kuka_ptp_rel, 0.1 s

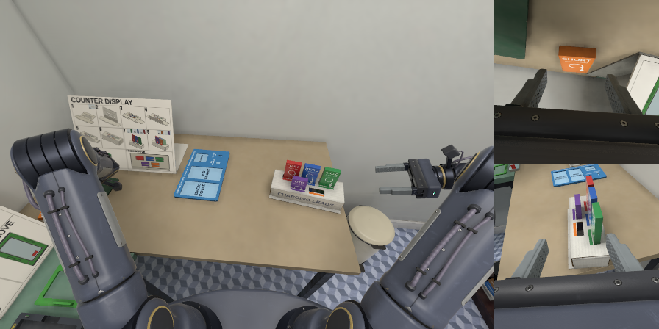R joints 25 37 -36 73 -123 -109 -137, 451 -396 983, 23 89 -39, 97 -25 0, 76. L joints 14 44 -28 82 -68 50 -60, 429 640 856, -19 76 -62, -97 -24 0, 75. Torso joints 454. Base. Head 2 47. Camera 53 2 1467, 68 2 -73, 3 -100 0

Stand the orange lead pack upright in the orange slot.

L: PTP_REL {A1 0.42, A2 0.43, A3 -0.04, A4 -0.27, A5 -0.09, A6 -0.41, A7 0.13}
